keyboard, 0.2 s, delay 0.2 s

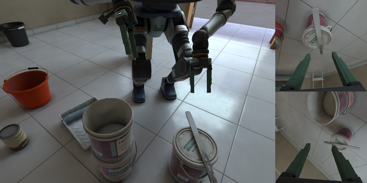R -19 232 515, 22 75 -63, 33 55 77, 60. L 277 411 526, 2 79 -61, 100 -2 1, 60. Camera 819, 0 62 78, 100 0 0

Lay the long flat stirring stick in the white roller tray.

R> f17 L> f16
